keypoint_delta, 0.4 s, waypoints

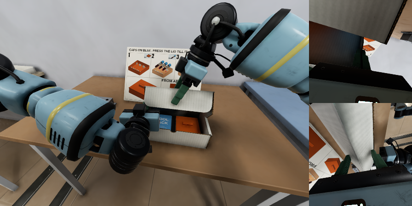R 72 198 331, -37 93 6, -18 -1 -98, 62. L -30 251 347, 11 15 98, -99 6 10, 2. Base. Head 10 35. Camera 1175, 0 57 82, 100 0 0

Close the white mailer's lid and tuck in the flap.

R500506503501499499502501508 L501499501503503499494504500 B501500500 E500500
